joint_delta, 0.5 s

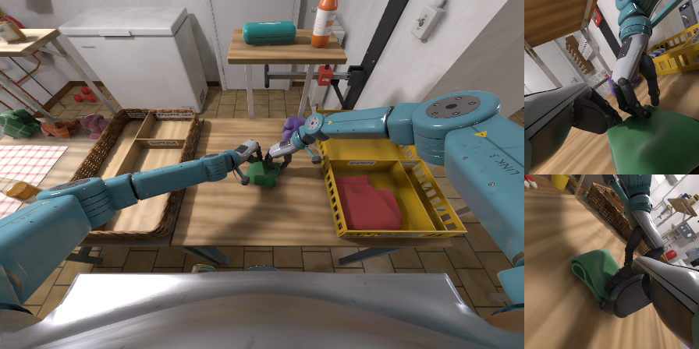R joints 87 18 -124 63 -31 32 102, 521 -59 27, 0 3 -100, 9 100 3, 18, tips 15 30 124, 21 63 125, 4 63 125. L joints 54 29 -82 89 0 -28 76, 541 12 48, 26 -37 -89, -83 38 -40, 0, tips 14 -49 122, 22 -45 124, 7 -51 126. Torso joints 340. Base. Head 0 57. Camera 126 0 582, 54 0 -84, 0 -100 0

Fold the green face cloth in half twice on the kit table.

R497500501497500501498499t500500500i500499500m500501501 L492494503492492503501500t504482492i497511494m498510495 B500500500
